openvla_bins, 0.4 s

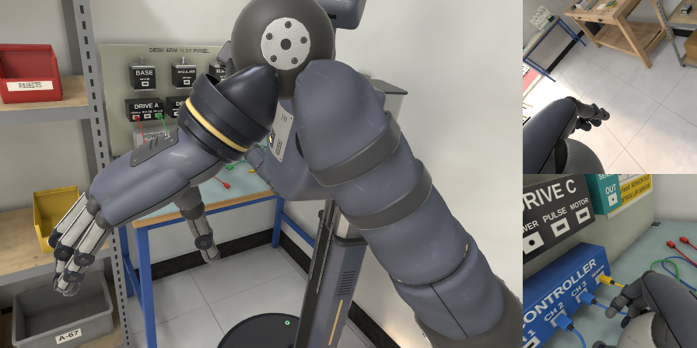R -178 -158 1512, -62 33 71, 63 -33 71, 17, tips 15 25 124, 15 70 125, 6 43 73, -10 39 64, -22 40 58. L -107 78 319, -9 88 46, 97 -3 24, 96, tips 15 12 123, 21 -106 124, 4 -106 125, -13 -107 122, -28 -104 102. Base. Camera 666, 9 -88 -46

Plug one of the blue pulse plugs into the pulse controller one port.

151 138 121 132 78 99 43 128 128 128 128 128 128 128 128 128 128 129 129 129 127 128 128 128 128 128 128 128 255 128 128 128 128 128 128 128 128 128 128 128 128 128 128 128 128 128 128
